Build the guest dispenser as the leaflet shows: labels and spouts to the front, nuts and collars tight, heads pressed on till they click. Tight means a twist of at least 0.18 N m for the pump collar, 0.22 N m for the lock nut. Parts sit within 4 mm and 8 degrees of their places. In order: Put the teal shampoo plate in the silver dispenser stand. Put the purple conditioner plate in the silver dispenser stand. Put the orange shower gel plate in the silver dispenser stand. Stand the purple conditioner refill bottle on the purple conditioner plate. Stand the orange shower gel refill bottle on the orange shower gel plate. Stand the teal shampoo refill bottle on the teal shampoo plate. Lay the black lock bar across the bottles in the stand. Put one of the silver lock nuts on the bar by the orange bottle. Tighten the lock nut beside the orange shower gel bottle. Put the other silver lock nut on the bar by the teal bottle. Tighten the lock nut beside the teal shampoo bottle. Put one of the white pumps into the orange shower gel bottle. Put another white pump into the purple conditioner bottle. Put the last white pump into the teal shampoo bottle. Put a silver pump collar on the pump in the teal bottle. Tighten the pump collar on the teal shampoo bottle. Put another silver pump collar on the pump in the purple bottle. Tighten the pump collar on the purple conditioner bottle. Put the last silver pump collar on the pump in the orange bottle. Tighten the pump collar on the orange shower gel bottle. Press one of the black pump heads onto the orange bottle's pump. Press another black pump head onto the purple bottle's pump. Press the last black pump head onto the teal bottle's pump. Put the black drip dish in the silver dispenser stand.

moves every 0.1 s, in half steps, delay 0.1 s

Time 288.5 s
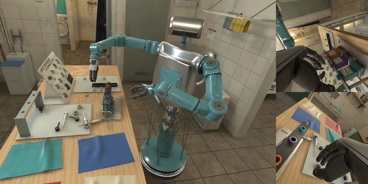C530 R433637516499600500490500400018t515531624i524563625m506564625e470586604 L500636473412547497504502400059t515490625i524416626m507416626e607622423

R547490409500472500500
R550490409500472500500
R549492410500472500500
R548496415499470502500
R547502419499468502500e506502419
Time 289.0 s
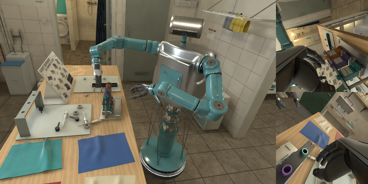C530 R446635493499600500516500401018t515531624i524563625m506564625e467585583 L500636473412547497504502400059t515490625i524416626m507416626e607621423

R549506426500466503500
R548508433499466504500
R542510444499470504500
R532510456499476504500
R519512471499484502500
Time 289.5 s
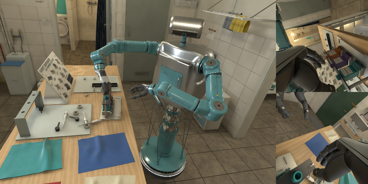C530 R458637475496600499544501410018t515531624i524563625m506564625e470587563 L500636473412547497504502400059t515490625i524416626m507416626e607621423

R508516484499492502500
R502520494
R502522501
R500520503500500500500
R499518502
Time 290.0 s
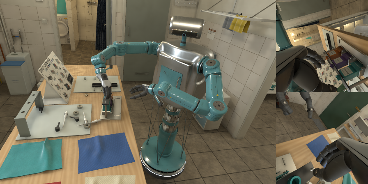C530 R460641472496600499549501413018t515531624i524563625m506564625e472590559 L500636473412547497504502400059t515490625i524416626m507416626e607621423

R500512500
hold
hold
hold
R501492496e503506497 L500494497e502504504
R501476496500498500500e508522494 L500480497e501506514
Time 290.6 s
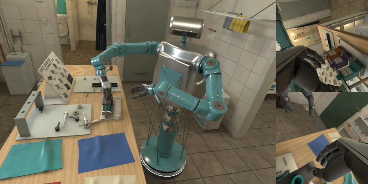C530 R460643472496600499549501413018t515531624i524563625m506564625e472591559 L500636473412547497504502400059t515490625i524416626m507416626e607621423

R501460498e516526490 L500464500e500498521
R500454503e520518488 L502452501e500486521
R502454501e524508484 L502452501e500482521
R498462499e525502482 L498462499e500482521
R498476499e524502481 L498476499e500490521
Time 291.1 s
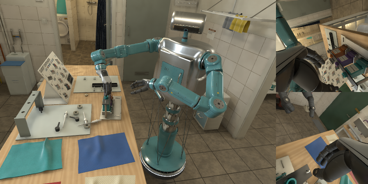C530 R460633472496600498550501413018t515531624i524563625m506564625e476595556 L501626473412547497504502400059t515490625i524416626m507416626e607620428

R498494499e517512486 Le501502514
Re509512492
hold
L498498499
hold
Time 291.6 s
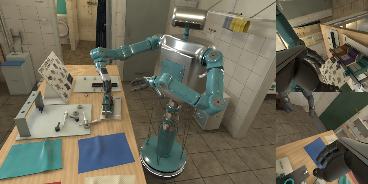C530 R460631472496600499550501413018t515531624i524563625m506564625e479597553 L500623473412547497504502400059t515490625i524416626m507416626e607619430

hold
B501501496
B504504487
R500500500 B507507475
B510510464
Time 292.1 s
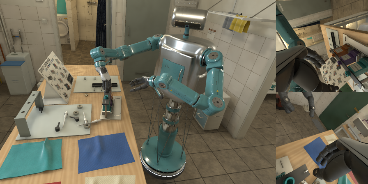C530 R459630473496600499548501413018t515531624i524563625m506564625e479597553 L499623474412547499502502400059t515490625i524416626m507416626e605619429

B513512455
B515514447
B518516439
B520517433
B521518428
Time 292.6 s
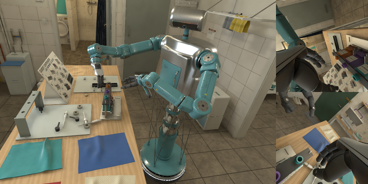C530 R446630489495600499531501405018t515531624i524563625m506564625e481597564 L485623482413547515484502401059t515490625i524416626m507416626e581619418

B522519425
B522519424
B522519424
B522519425
B521519428
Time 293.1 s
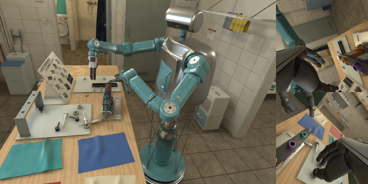C530 R431631517495600501503501400018t515531624i524563625m506564625e487597579 L467623499421547539456502410059t515490625i524416626m507416626e541619411

B519517434
B517515440
B515514447
B513512456
B510509466
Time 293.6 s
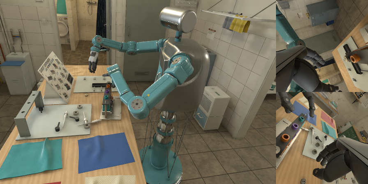C530 R426631544496600502478501402018t515531624i524563625m506564625e495597590 L456623517433547558435502424059t515490625i524416626m507416626e506619414

B506506476
B503503487
hold
hold
hold
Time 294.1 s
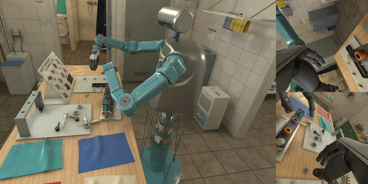C530 R426631553496600502470501404018t515531624i524563625m506564625e498597593 L454623524438547563430502429059t515490625i524416626m507416626e495619417

hold
hold
Rt500496501i500506502m500497498
Rt499484502i498519503m499486487
Rt499469502i496531502m499481470
Rt500463498i493534497m500483458
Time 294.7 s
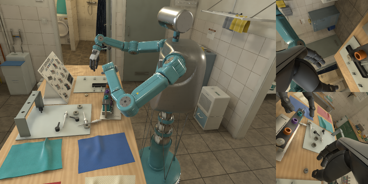C530 R426631553496600502471501404028t515522626i523575628m506555618e498597593 L454623524438547563430502429059t515490625i524416626m507416626e496619417

Rt500471496i493525495m501493466
Ri495512496m501498482
Rm501499494
Rm500500495
Rt501499500m500501496
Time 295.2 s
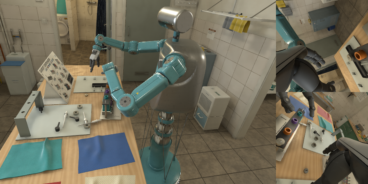C530 R426631553496600502471501404069t515488623i515602625m506542578e498597593 L454623524438547563430502429059t515490625i524416626m507416626e495619417

R500502500500502500500t501501501i500502500
R497508497500506500500 L497498497502498494500
R492516494500510500500t500505501i500498500 L493498496505498488500
R488526490498518499500t500504501i500498501 L488496493507496482500
R483538489498524499500t500506501i500494501 L486496491509494476500t500499500m500501500
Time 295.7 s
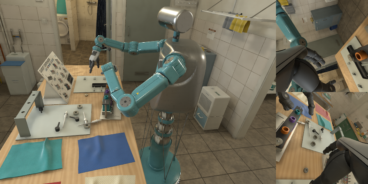C530 R425633552496600502465501406067t515491624i515602624m506543574e498598593 L453623523440549563431507428059t515490625i524416626m507416626e496619417

R477548486498530499500t500506502i500492502 L481494489510494472500t500494500i500502500m500503500
R473554485500534500500t500502500i500498500 L478492489511492468500t500498500m500502500
R474556484500536500500t500504500i500496500 L478492489513492466500t500495500i500502500m500503500
R476554482497536500500t500506499i500494498 L479494490513492466500t500501500m500501500
R476554482497536500500t500508498i500493498 L479496490511492468500i500501500
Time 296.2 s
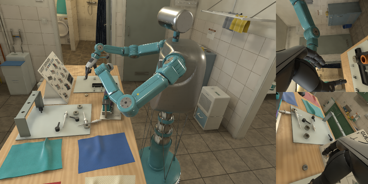C530 R419646548499600502440501420057t516497625i515595626m506543574e499604590 L448622520451558565441533426053t515486625i524418626m507419626e496620417

R473556483499536502500t500509494i500495497 L478496489511492468500t500501500i500501500
R473558483500536500500t500508492i500494493 L479494488513492469500
R473558483498534499500t500507490i500491487 L479494488513492469500m500501500
R476556482498534499500t499505491i499496493 L477494486513492466500t500495500i500502500m500503500
R480552486500532500500t500505491i500497492 L476494488513492466500t500499500i501500500m500501500
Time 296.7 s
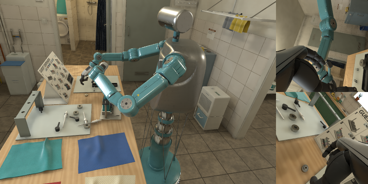C530 R412661543500600501417501444037t516510615i516581615m506543574e499608581 L443620517464563569460556428053t515487625i523419626m507419626e496622419

R485542490499526502500t500506493i500497494 L479494488511492468500t500494499i500503499m500503499
R490534494499518502500t501505495i501496494 L479496488511492468500t500501500i500502500m500501500
R494532498t501504497i501496497 L476496488511492468500t500501500
R497532497t501504499i501496499 L475498487513492469500t500501500i500501500e497498503
R498530499t500503500i500499500 L477498486513492469500i500501500
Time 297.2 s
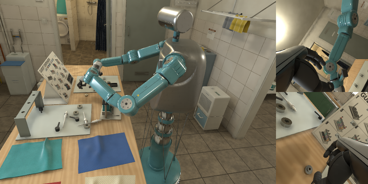C530 R409672541500600500409500459027t516518606i516577608m506543574e498609572 L438619514478564574485572433048t515485624i524421625m507422625e496622421

R497528500t500506499i501495498m500500498 L479498488513492466500m500501500
R499526502t500501500i500497500m500501500 L479496488513492466500i500501500
R502522501t500502499i500496499m500500499e494480464 L479496488511492468500t500499500
R502512501t500497500i500501501m500500501 L479496488511492468500t500495500i500503500m500503499
Rt500499500i500498500 L478496489513492469500t500500501i501500500m500501500
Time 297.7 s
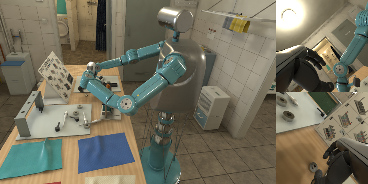C530 R409678541500600500409500458021t516522606i517572607m506544574e497605562 L433618511492560580513580441046t515484624i524423625m507423626e496623422

Rt500507499i501491498m500500498 L478496489513492469500t500494499i500503499m500504499
Rt500501501i500499501m500500501 L479498490513492466500t500501500i500501500m500500501
Rm500500501 L479498490513492466500t500500499
L481498489511492468500t500501500m500499500
Rt500499500i500502500 L483498489510494472500m500501499
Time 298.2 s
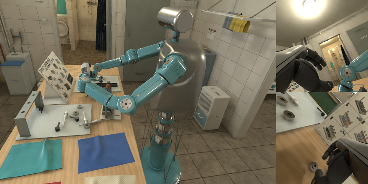C530 R409678541500600500409500458019t516523607i517570608m506544574e497605562 L427617509503550586541578453041t515481624i524425625m507425626e495623423

L486496491509494476500
L490496494507496482500
L492498494505496488500e498492493
Le499494494
hold
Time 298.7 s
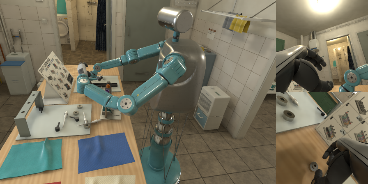C530 R409678541500600500409500458020t516522606i517571608m506544575e497605562 L424616507507544590556573460040t515481624i524425625m507426625e495623422

hold
hold
R501502498
Re499494489
hold
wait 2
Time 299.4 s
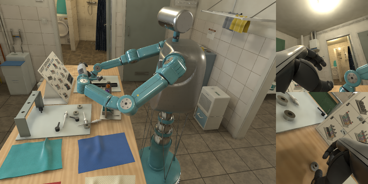C530 R409679541500600500409500458020t516522606i517571608m506544575e496604560 L425616507507544590555573460040t515481624i524425625m507426625e495623422

hold
Re497490485
hold
Re496488483
Re496494489
R498500499e497498495
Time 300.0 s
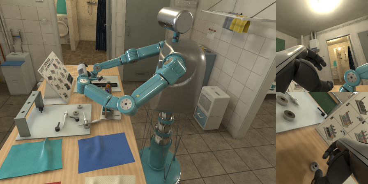C530 R409679541500600500409500458020t516522606i517571608m506544575e496603558 L424616506507544590555573460040t515481624i524425625m507426625e495623422

Re498500499
hold
hold
hold
R501506498
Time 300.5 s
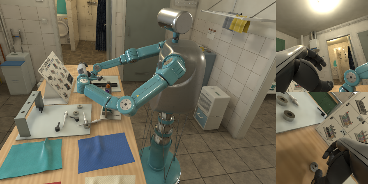C530 R409679541500600500409500458020t516522606i517571608m506544575e495602557 L424616506507544590555573460040t515481624i524425625m507426625e495623421

R501510498
R500512500500502500500e506526524
R504514498e509532533
R506512499501500498500e508524525
Re502510510
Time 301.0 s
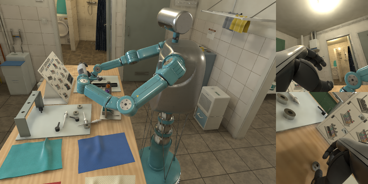C530 R409681541500600500409500459020t516522606i517571608m506544575e497607561 L424616506507544590555573460040t515481624i524425625m507426625e495623421

R500502497500500500500
hold
hold
hold
R514522493514486499500 L500504503e505522522
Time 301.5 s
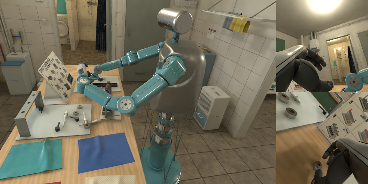C530 R410682541500600500409500459020t516522606i517571608m506544575e497609562 L425616507507544590555573460040t515481624i524425625m507426625e495623421

R511536512533480501500e501514480 L500514503e513558556
R495518503504500501500e503538513 L500524500e516574574
R486500498477516499500e507548516 L498520499e512562570
R489492501480514499500e507530504 L499508502498500499500e506534552
Re505514497 L501500498e504510527
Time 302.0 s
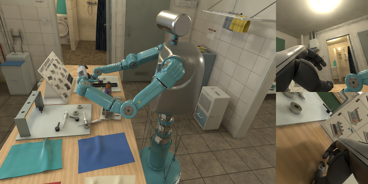C530 R409685540500600503410501457020t516522606i517571607m506544575e497614562 L424619507507544590556573460040t515481624i524425625m507426625e498636434

hold
hold
hold
R499500504499510502500
R499500507499520502500
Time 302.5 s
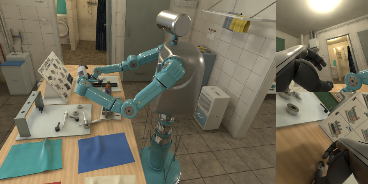C530 R410685541500600500409501460020t516522606i517571607m506544575e498616562 L425619507507544589556573460040t515481624i524425625m507426625e498638437

R502502507499524502500e517532511 L500500500
R502500504500522500500e511520512
R502502501500518500500e508512506
R500504500500516500500e504508501
R498504499e500502500
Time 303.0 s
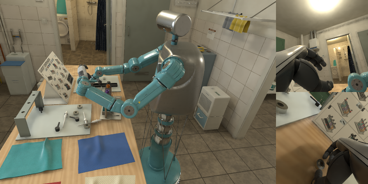C530 R410685542500600500403500478020t516522606i517571607m506544575e502623564 L424619507507544589556573460040t515481624i524425625m507426625e498638437

R500504500e499498502
R499502502
hold
hold
hold
R501502498
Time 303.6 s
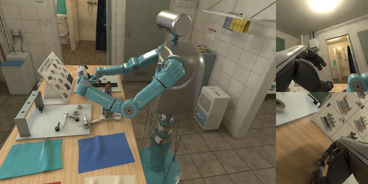C530 R410686542500600500402500480020t516522606i517571607m506544575e502622564 L424619507507544589556573460040t515481624i524425625m507426625e498637437

R503502500
R503502500
hold
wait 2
Rt501505500i500495500
hold
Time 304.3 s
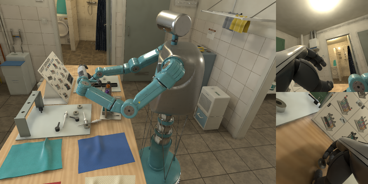C530 R410687542500600500402500480020t516522606i517571607m506544575e502623564 L424619507507544589556573460040t515481624i524425625m507426625e498637437

hold
Ri500495500
Rt500501500
Rt500501500i501495500
Rt500498500i500499500
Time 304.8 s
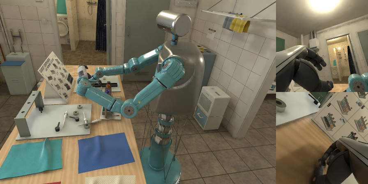C530 R410686542500600500402500480012t517527607i517565608m506544575e502623564 L424619507507544589556573460040t515481624i524425625m507426625e498637437

Rt500501499i500498499m500500499
Rt500504498i500497498m500500497
hold
Rt501505498i501495498m500500497
Rm500500497
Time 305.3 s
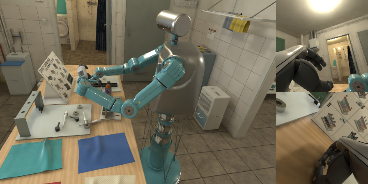C530 R410687542500600500402500480010t517528606i518564607m506544572e502623564 L424619507507544589556573460040t515481624i524425625m507426625e498637437

Rm500500497
Rt500504499i501494498m500500497
Rm500500497
R500500500
R500496500m500500497
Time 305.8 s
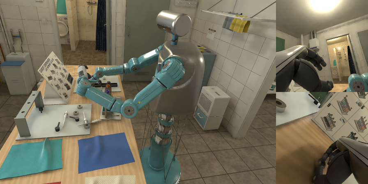C530 R410686542500600500402500480010t518529606i518564608m506544568e502623564 L425619507507544589556573460040t515481624i524425625m507426625e498637437

R500490500e501504514
R500484500t500504498m500500497e500502518
R500482503e500500516
R500480500e500498513
R500482500m500501499e500500513
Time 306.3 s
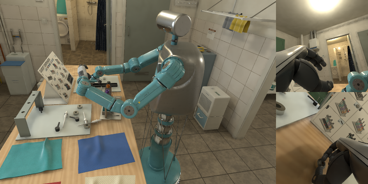C530 R410684542500600500402500480010t518529607i518564608m506544564e502624567 L424619507507544589556573460040t515481624i524425625m507426625e498638437

hold
R500496500
hold
hold
hold
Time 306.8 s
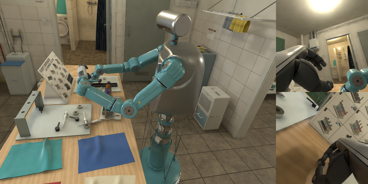C530 R410681542500600500402500480010t518529607i518564608m506545563e502624569 L425619507507544589556573460040t515481624i524425625m507426625e498638437

R499490502 L499498502
R499478502 L499494502
R499466502e496492520 L500492503
R500464500e495490522 L502492504
R501468498494502498500 L502494504
R504474495488504495500 L502492504
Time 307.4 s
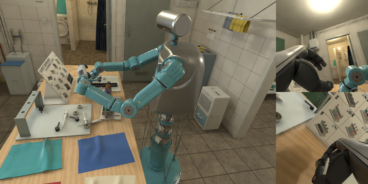C530 R410675542500600500402500480010t518529607i518564608m506545563e502623572 L424618507507544589556573460040t515481624i524425625m507426625e498637437

R504472495480506493500 L502492504
R504470495472508490500 L500492503
R505468494469508487500
R507468495469508487500 L500498500502500501500
R507466495469508487500 L500500500
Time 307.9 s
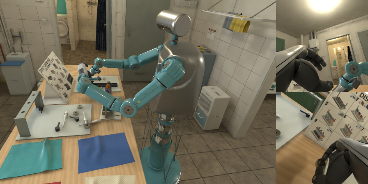C530 R411667540506598481401504485010t518529607i518564608m506545563e501621574 L425616508507544589556573460040t515481624i524425625m507426625e497637438

R505468497468510486500
R507468498466510487500
R510470498468510489500
R510470498469508487500
R508470496469508487500
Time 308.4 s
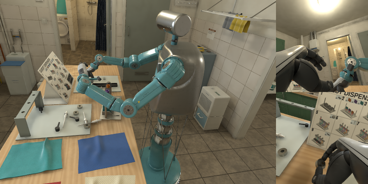C530 R413658538514587452401512492010t518529607i518564608m506545563e501621577 L425616508507544590555573460040t515481624i524425625m507426625e498637438

R507468495469510487500
R509468495469510487500
R509468492468508489500
R511472491468508489500
R509474489468510486500
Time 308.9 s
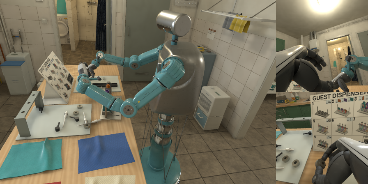C530 R416649536518568429402521495010t518529607i518564608m506545563e502622579 L425616508507544590555573460040t515481624i524425625m507426625e498637438

R509474489469510487500
R509476489468508489500
R509480489468508489500
R509478486468508489500
R510480485469510487500
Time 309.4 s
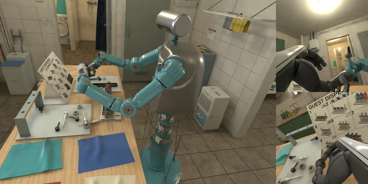C530 R418642532518542411405531495010t518529607i518563608m506545563e505626578 L425616508507544590555573460040t515481624i524425625m507426625e498637438

R511480483468510486500
R511482483466508487500e518522497
R510480482468508489500e519522503
R511480483469510487500e520524504
R511480483469510487500e522524502
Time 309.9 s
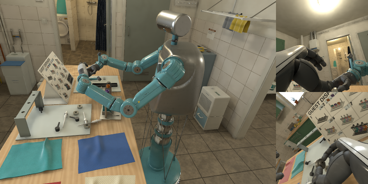C530 R421635527513512402409540493010t518529607i518563608m506545563e509632576 L425616508507544590555573460040t515481624i524425625m507426625e498637438

R510480482468508489500e522522502
R508480481468508489500e521520500
R507482482469510487500e523520498
R508480481468510489500e524522496
R511482481468508489500e524524496
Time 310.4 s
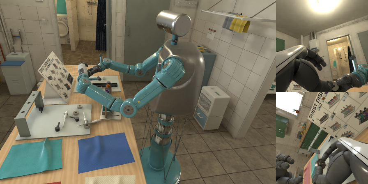C530 R423628523504483402413548488010t518529607i518563608m506545563e515638577 L425616508507544590555573460040t515481624i524425625m507426625e498637438

R511482483469508487500e524522499
R510482485472508490500e521516500
R507486488480506493500e516510500
R505492491487504494500e510508501
R501496496493502496500e504504501
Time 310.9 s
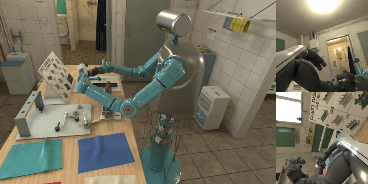C530 R425623519494458409417552481010t518529607i518563608m506545563e520643576 L425616508507544590555573460040t515481624i524425625m507426625e498637438

hold
hold
hold
L499504507498500499500t500498500i500501500
L500510513t500494500i500503500m500502500
L500510518498502499500t500498500i500501500m500501500
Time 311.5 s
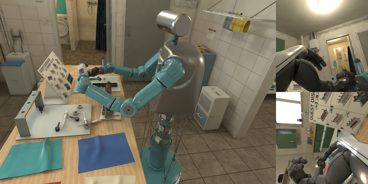C530 R425622518493456411417553480010t518529607i518563608m506545563e521643577 L425616508507544590556573460040t515480624i524425625m507426625e498637438

L500510518497502500500t500494500i500503500m500503500
L499510520497502500500t500503500i500499500m500500501
L499510520497502500500i500499500
L500508518i500499500
L501506514498500499500
